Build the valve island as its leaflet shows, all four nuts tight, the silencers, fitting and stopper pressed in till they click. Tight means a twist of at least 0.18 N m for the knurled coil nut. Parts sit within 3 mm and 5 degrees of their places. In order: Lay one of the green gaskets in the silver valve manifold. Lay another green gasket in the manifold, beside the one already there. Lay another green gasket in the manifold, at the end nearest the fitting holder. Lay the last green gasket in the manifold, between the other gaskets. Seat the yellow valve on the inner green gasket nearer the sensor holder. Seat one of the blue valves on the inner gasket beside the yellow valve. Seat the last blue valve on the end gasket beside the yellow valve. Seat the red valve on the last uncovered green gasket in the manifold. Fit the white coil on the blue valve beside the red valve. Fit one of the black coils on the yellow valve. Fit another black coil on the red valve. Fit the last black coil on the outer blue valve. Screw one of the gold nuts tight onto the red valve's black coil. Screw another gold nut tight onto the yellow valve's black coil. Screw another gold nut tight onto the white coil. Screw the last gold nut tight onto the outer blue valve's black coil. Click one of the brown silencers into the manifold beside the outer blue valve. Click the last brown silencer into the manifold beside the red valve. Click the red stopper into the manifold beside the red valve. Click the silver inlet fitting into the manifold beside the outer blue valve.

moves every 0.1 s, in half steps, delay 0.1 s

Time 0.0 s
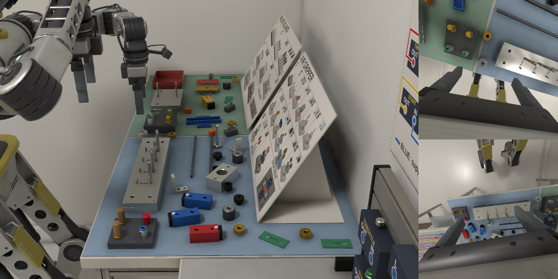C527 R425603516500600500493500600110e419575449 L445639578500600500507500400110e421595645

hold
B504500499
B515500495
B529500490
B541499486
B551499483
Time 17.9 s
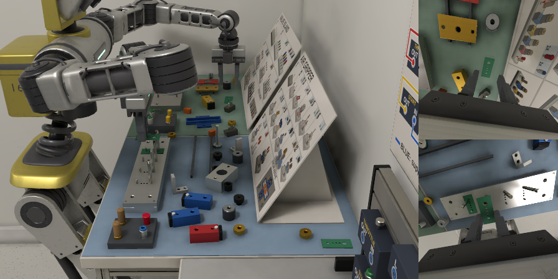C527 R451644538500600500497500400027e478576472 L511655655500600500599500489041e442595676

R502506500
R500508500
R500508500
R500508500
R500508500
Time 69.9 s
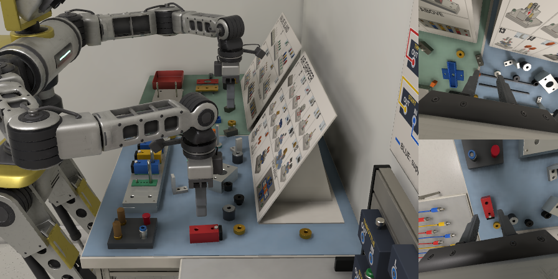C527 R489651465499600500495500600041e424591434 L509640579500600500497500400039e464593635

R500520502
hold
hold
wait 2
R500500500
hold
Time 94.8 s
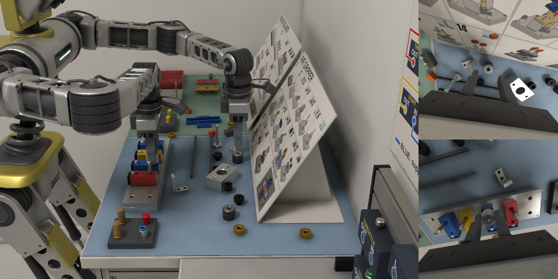C527 R458652524500600500497500400028e445587454 L512654546499600500497500400043e468598603

L500504500
hold
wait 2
R502502500500500500514 L500506500
R502502500500500500513 L500514500
L500530500
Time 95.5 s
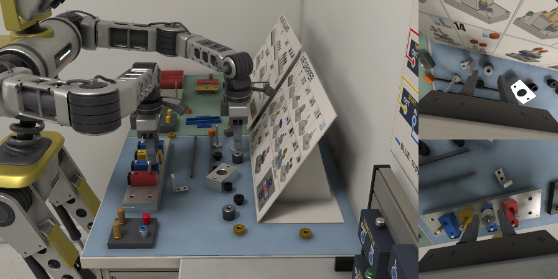C527 R458652524500600500497500400042e445587454 L512656546500600500497500400043e468599603

R498498500 L500544500
R498486500 L500544500
R500472500 L500534500
R503456497 L500520498
R510448492500500500505 L498516500500500500500
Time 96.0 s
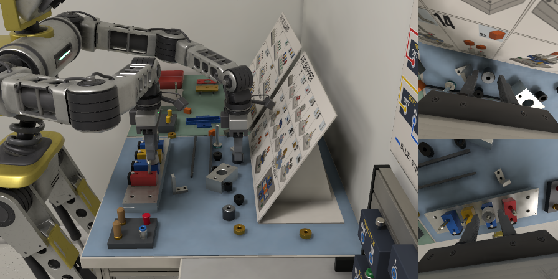C527 R458648524500600500498500400041e444585454 L512664546500600500497500400043e468604602

R531462475
R552482456500500500497
R574494437
R590500423
R595502418
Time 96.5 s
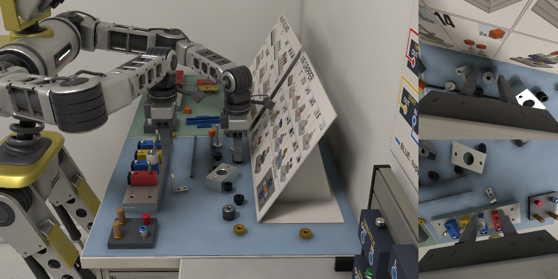C527 R471641512500600500497500400043e440583448 L512664546501600501497501400043e468604601

R596502417e492500492
R598500417
R595502420
R579516431 L500516498
R564528445
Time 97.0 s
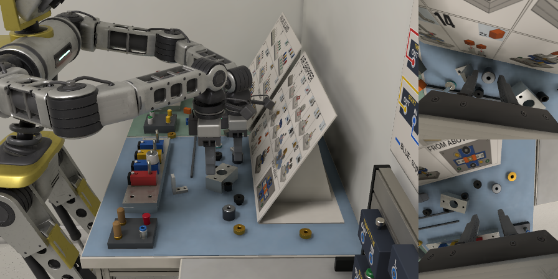C527 R496641490500600501497501400043e438584446 L512664546501600501497501400043e468604601

R542546466
R523558483
R511550495
R504534501 L498516500
R502518502
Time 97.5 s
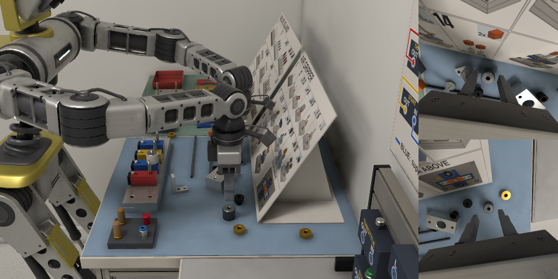C527 R504653483500600500498500400043e441590449 L513664546501600501497502400043e468603601

R500508500
hold
hold
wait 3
R504502501
hold
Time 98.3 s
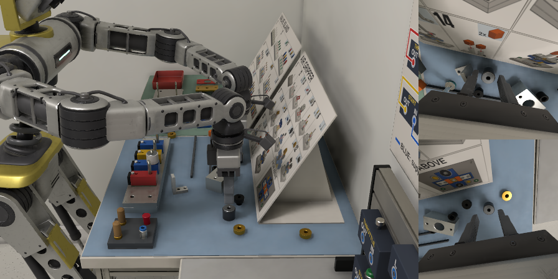C527 R504655483501600500497500400043e441591449 L512664546501600501497501400043e468604601

hold
hold
R502508500 L500506500
R502518500500500502500 L500494500
R502532498 L500470500
R500542498 L500448498
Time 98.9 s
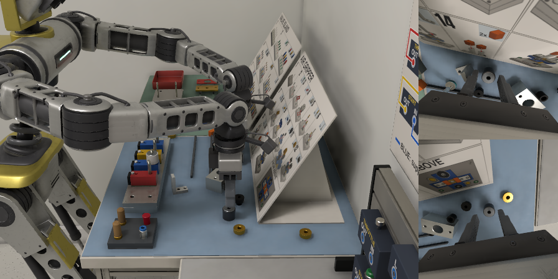C527 R505657483500600500497500400043e441592449 L512663546500600501497501400043e468603602

R498542500 L500456498
R500536500 L500474500
R500522500
R500508500 L500496500
hold
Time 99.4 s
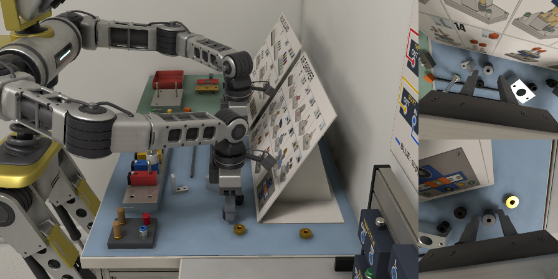C527 R505666483500600500497500400043e442596450 L512655546500600500497500400043e468599603

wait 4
R498500500
hold
hold
hold
R500500500500500500473 L500508500
L500516500
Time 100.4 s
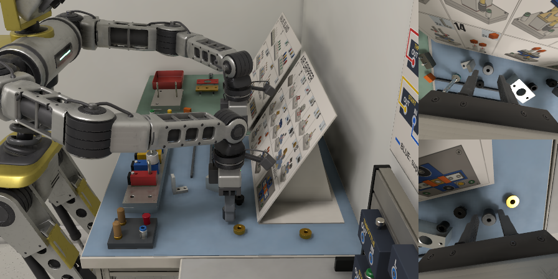C527 R504666483500600500498500400043e442596450 L512655546500600500497500400043e468599603

L500532502
L500544502
L498544500
L500534500
L500520500
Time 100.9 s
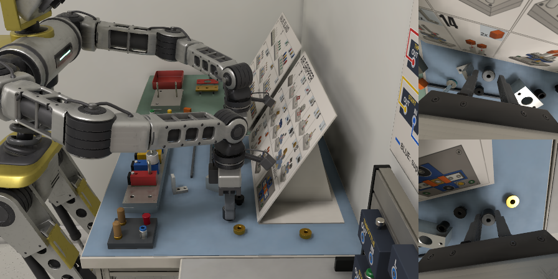C527 R504666483500600500498500400029e442596450 L512663546500600500497500400043e468603602

L500512502
hold
hold
L500500500500500500473
hold
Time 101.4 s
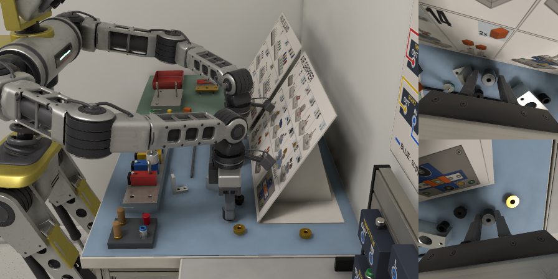C527 R504666483500600500498500400029e442596450 L512666546500600500497500400043e467605602

hold
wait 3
L500498500
L500488500
L500472500
L500444500
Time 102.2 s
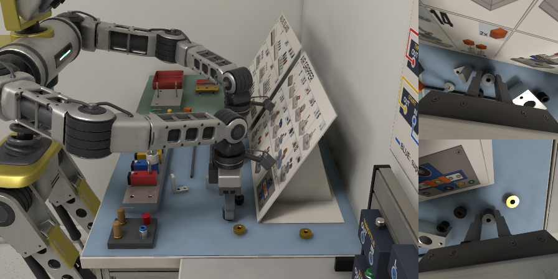C527 R504666483500600500498500400029e442596450 L512664546500600500497500400028e468604602

L500420500
L500410500
L498412498
L489430498
L472452496
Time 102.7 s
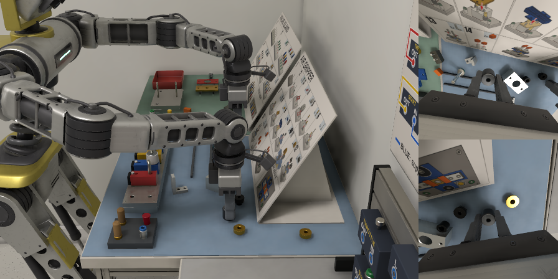C527 R504666483500600500498500400029e442596450 L512642546500600500497500400028e469594603

L443474490
L413492486
L390500483
L377502482
L373502481
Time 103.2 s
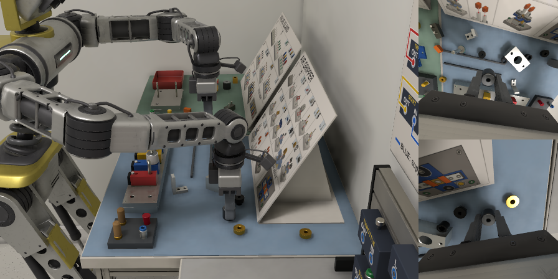C527 R504666483500600500498500400029e442596450 L490638542501600500497500400028e469591610

L377502480
L392506483
L409512485
L438516489
L466518495
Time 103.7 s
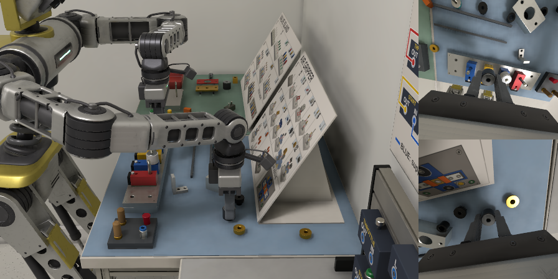C527 R504666483500600500498500400029e442596450 L461639538500600500497500400028e469593609

L485512497
hold
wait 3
L500502500
L498504500
L498506500
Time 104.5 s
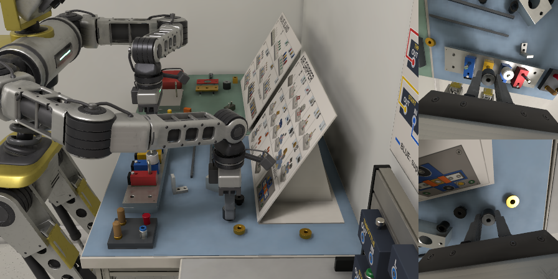C527 R504666483500600500498500400029e442596450 L458642537500600500497500400028e469595608

L500508500
L500510500
L500508500
L500506500
hold
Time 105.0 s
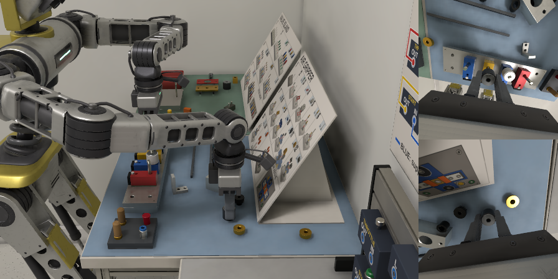C527 R504666483500600500498500400029e442596450 L458644537500600500497500400028e469596608

hold
hold
L500506500
L500514500
L500524500
L500530500
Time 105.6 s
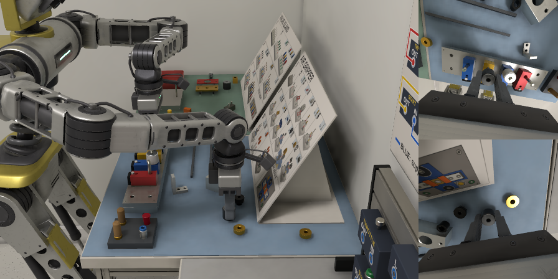C527 R504666483500600500498500400029e442596450 L458646537500600500497500400028e469597608

L500528500
L500522500
L500510500
L500502500
hold
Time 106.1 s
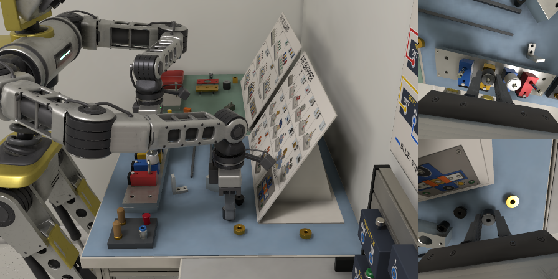C527 R504666483500600500498500400029e442596450 L458652537500600500497500400028e468600609

hold
R500488500 L500502500500500500515
R500472500 L500502500500500500513
R500444500 L500500500
R500420500 L500496500
R500410500 L500486500
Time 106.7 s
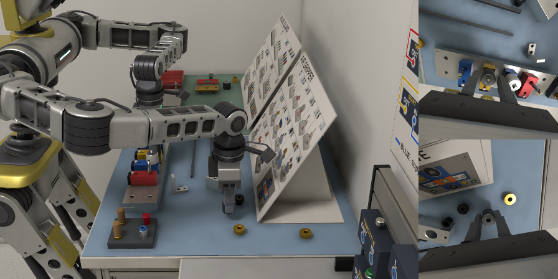C527 R504660483500600500498500400029e441593449 L458652537500600500497500400041e468600609

R498412500e498456500 L500472500
R491430506 L500456502
R476452513 L503448512500498500505
R449474530 L512462534500494500500
R424490545 L524482562500492500497
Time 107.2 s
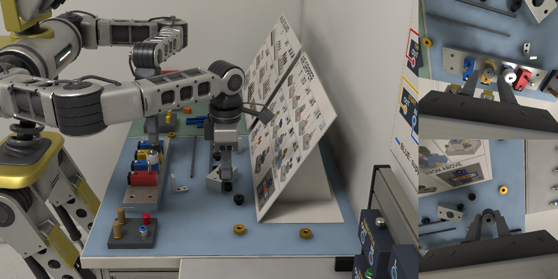C527 R502639484500600500498500400029e439584448 L458643538500600500498500400046e469596609

R404498558 L534494591500490500500
R393500564 L539500610500488500500
R389500565 L540502618500488500500
R393502564e493490495 L543500620502490500500
R408508555 L543500620502490502500
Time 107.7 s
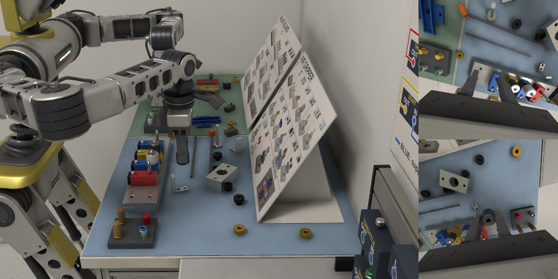C527 R476638500501600500498500400029e433583442 L467641564500600499508499400043e463595636

R424512545 L543500620500488502500
R450516532 L545500619500488500500
R473516516 L545500619502488500500
R489512506 L545502619502488500500
L545500619502488500500
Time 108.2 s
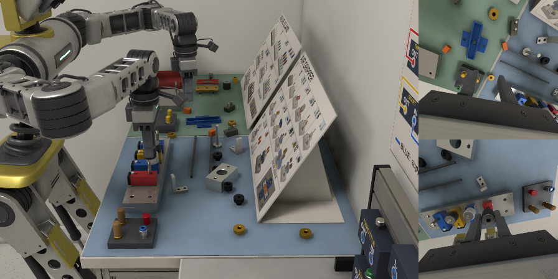C527 R458641510500600500498500400029e434582442 L479641597500600499519499402043e447595661

L543500620502488500500
L543500620502488500500
L545500619500488500500
L545500619500488500500
L543500620502490500500e482488512
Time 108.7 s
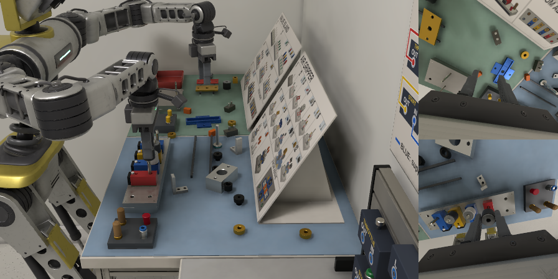C527 R458642510500600500498500400029e434583442 L492641631500600499530500405043e433595672

L543500620502490500500e495490503
L545498619502488498500
L544502617502488498500
L543504609502488500500
L540508598502488500500
